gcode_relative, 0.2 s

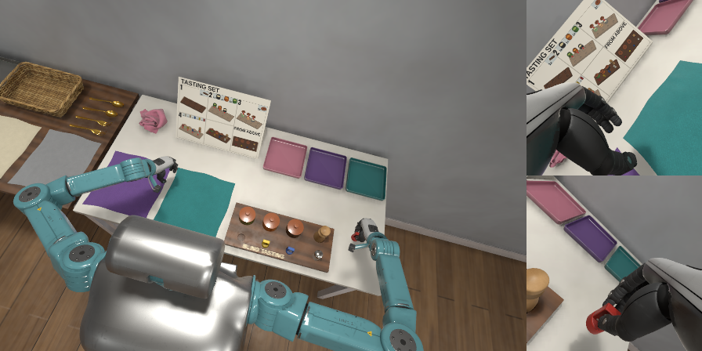R 372 -556 1007, 0 0 -100, 100 -6 0, 8, tips 15 35 124, 21 58 125, 4 58 125. L 467 216 983, 0 0 -100, -94 33 0, 41, tips 15 -19 124, 21 -74 125, 4 -75 125. Base. Camera -7 -152 2051, 46 0 -89, 18 -98 10

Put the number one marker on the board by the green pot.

T1 G91 G1 X0.0 Y0.0 Z0.0 A0.0 B0.0 C0.0 S0.0
T2 G91 G1 X0.0 Y0.0 Z0.0 A0.0 B0.0 C0.0 S40.2
M100 (base) -5.0 52.9 -0.1
